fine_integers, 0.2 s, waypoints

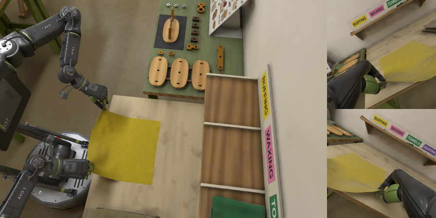R 414 -132 88, 24 21 -95, 97 2 25, 0, tips 14 40 125, 16 52 126, 7 45 63, -10 43 56, -22 42 51. L 405 146 96, 19 -21 -96, -98 1 -19, 0, tips 15 -40 125, 18 -51 126, 7 -45 63, -10 -43 56, -22 -42 51. Base. Camera 760 -387 1145, -6 47 -88, 99 12 -1
41352,-13203,8769,21204,22177,5058,0,1411,4008,12479,1647,5206,12579,662,4480,6256,-1003,4299,5583,-2173,4188,5055,40490,14621,9648,21620,-22194,4397,0,1516,-3979,12499,1777,-5094,12556,671,-4482,6264,-1037,-4267,5581,-2179,-4201,5066,0,0,0

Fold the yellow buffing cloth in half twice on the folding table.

41856,-13173,10517,22061,22879,3664,0,1544,5145,12102,1819,4085,12219,663,4452,6317,-996,4257,5587,-2124,4160,5116,41075,14597,11344,21291,-21687,3186,0,1656,-5468,11970,1916,-3764,12068,671,-4482,6265,-1037,-4267,5581,-2178,-4201,5066,-1,0,0
